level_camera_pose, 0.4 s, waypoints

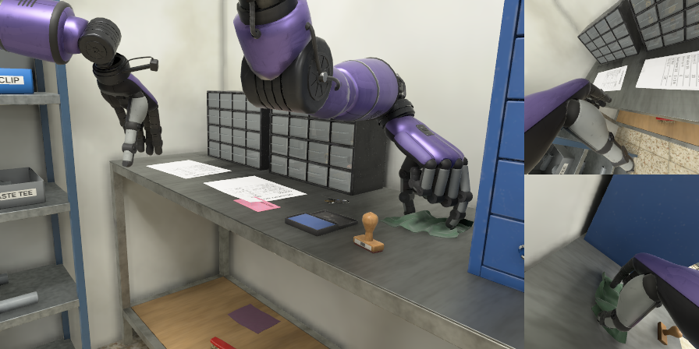R 416 301 939, 1 100 0, 61 0 -79, 52, tips 26 28 217, 26 136 219, 11 76 125, -17 71 107, -38 70 97. L -347 199 1160, 0 100 0, -11 0 -99, 168, tips 26 19 216, 37 -182 218, 7 -183 219, -22 -184 213, -49 -181 180. Camera 1207, 0 22 98, 100 -1 0
R604575485501600500561500421052t500500500i500500500m500500500r500500500l500500500 L413550540500600500489500401168t500500500i500500500m500500500r500500500l500500500

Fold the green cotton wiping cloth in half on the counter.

R603576485500600500561501421070t500487500i500511500m500500504r500500507l500499504
